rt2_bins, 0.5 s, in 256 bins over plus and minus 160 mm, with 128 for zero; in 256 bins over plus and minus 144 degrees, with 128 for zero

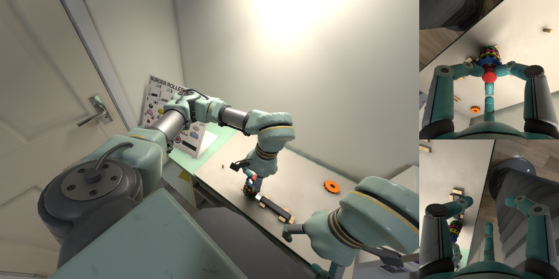R 306 -66 980, 0 0 -100, -98 20 0, 66, tips 0 -41 146, 35 21 147, -36 21 147. L 393 132 950, 0 0 -100, 0 100 0, 22, tips 0 19 133, 16 -9 133, -18 -10 133. Base. Camera 85 56 1442, 50 48 -72, 69 -73 0

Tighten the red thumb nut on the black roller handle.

0 128 128 128 128 128 128 136 128 128 128 128 128 128 128 128 128 128 128 128 128 128 71 246 128 121 124 120 133 121 139 134 120 128 128 128
